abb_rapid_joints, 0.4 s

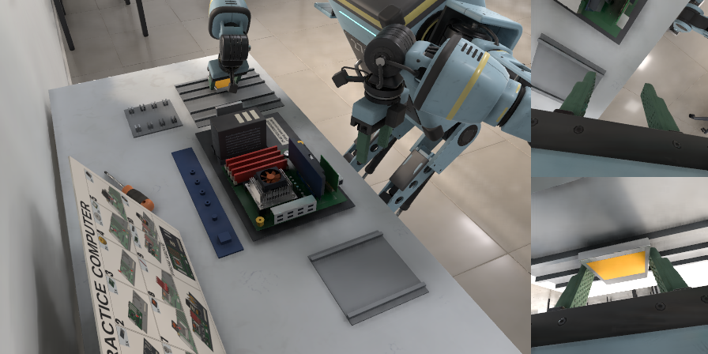R joints 130 39 -118 116 -102 101 -13, 444 -293 21, 0 -58 -82, 100 0 0, 69. L joints 139 81 -87 134 107 -103 -15, 345 348 181, 0 0 -100, -94 -35 0, 60. Torso joints 355. Base. Camera 811 910 732, -29 -69 -66, -92 40 -2
T_ROB_R: MoveAbsJ [129.5,38.6,-118.1,115.9,-101.8,101.1,-12.8], vmax, fine, tool0;
T_ROB_R: g_MoveTo 69.3;
T_ROB_L: MoveAbsJ [138.9,80.8,-87.2,133.9,107.0,-102.7,-14.7], vmax, fine, tool0;
T_ROB_L: g_MoveTo 59.6;
Set_torso [354.7];
Set_base [0.0,0.0,0.0];

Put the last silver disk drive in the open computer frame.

T_ROB_R: MoveAbsJ [130.3,38.8,-117.6,116.3,-101.1,101.8,-13.1], vmax, fine, tool0;
T_ROB_R: g_MoveTo 58.4;
